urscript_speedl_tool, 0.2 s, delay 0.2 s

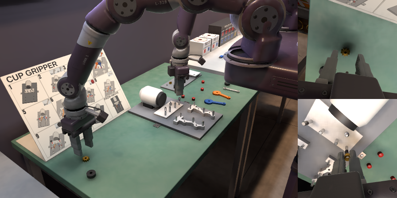R 113 487 977, 0 100 0, -21 0 98, 12. L -222 522 663, 1 100 0, 52 0 85, 39. Base. Camera 571, -1 47 88, 100 2 0

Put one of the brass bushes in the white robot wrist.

speedl(in_tool([-0.006, -0.004, 0.022, 0.00, 0.00, 0.00]), a=5) # right
rq_move(255) # right
speedl(in_tool([0.000, 0.000, 0.000, 0.00, 0.00, 0.00]), a=5) # left
rq_move(150) # left
set_base([0.000, 0.000, 0.00])
